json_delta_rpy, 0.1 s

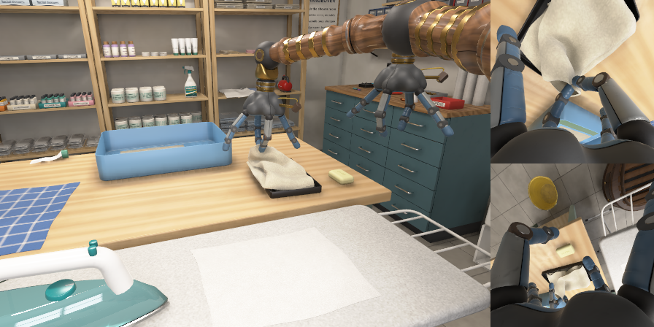R 678 -73 182, 0 0 -100, -34 94 0, 75, tips 0 -47 179, 146 0 158, 0 47 179, -146 0 158. L 890 255 102, 2 7 -100, -100 7 -1, 1, tips 0 13 177, 127 0 173, -1 -8 174, -115 0 177. Camera -67 622 424, 89 -29 -35, -32 -95 -2

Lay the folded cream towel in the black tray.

{"right": {"position": {"x": 0.0, "y": 0.1, "z": 0.0}}, "left": {"position": {"x": 3.3, "y": -6.8, "z": -1.5}, "rotation": {"roll": -1.8, "pitch": 0.1, "yaw": 0.0}}}
